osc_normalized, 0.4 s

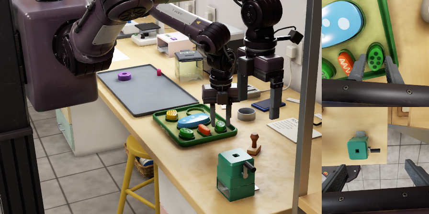R 380 -483 264, 0 0 -100, 0 -100 0, 110. L 512 -106 37, 0 1 -100, 92 -39 0, 35. Base. Camera -243 -1351 713, 37 84 -39, 91 -42 -4

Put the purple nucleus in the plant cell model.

[0.000, 0.000, 0.000, 0.000, 0.000, 0.000, -1.00, -0.003, 0.002, 0.107, 0.000, 0.000, 0.000, 0.37, 0.000, 0.000, 0.000]
